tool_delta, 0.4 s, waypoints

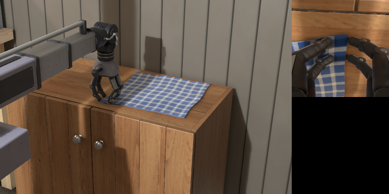R -135 752 1627, 0 100 0, -92 0 39, 26, tips 18 -21 147, 18 21 146, -18 20 146, -18 -20 146. Camera 1568, 0 42 91, 100 -1 0

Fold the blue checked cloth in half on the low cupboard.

R500500500500500500501t500500500i500500500m500500500r500500500
